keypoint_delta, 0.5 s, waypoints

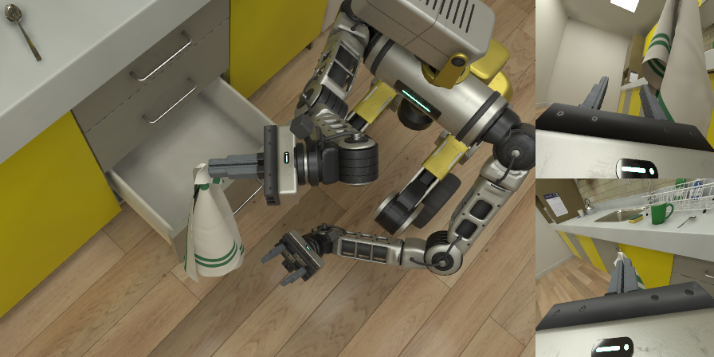R -27 763 341, -98 17 -1, -1 0 100, 2. L 98 1202 296, -61 -60 -52, -65 0 76, 56. Camera 1765, 6 92 39, 100 -6 0

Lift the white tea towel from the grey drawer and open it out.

R500500500500500505500500496 L500499500500502500500502500
